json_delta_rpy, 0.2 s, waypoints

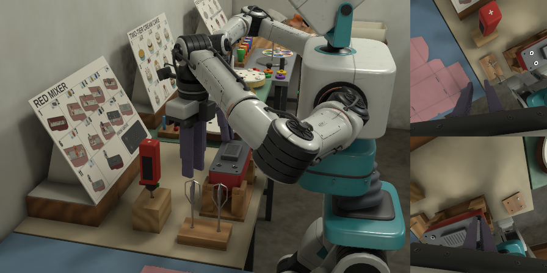R 339 -33 966, -18 11 -98, -51 -86 0, 8. L 348 331 1048, 0 0 -100, -35 -94 0, 30. Base. Camera 114 1247 1549, 20 -89 -41, -97 -23 1

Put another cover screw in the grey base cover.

{"right": {"position": {"x": 0.0, "y": 0.1, "z": -0.3}, "rotation": {"roll": 0.0, "pitch": -0.1, "yaw": 0.0}, "grip": 0.18}}
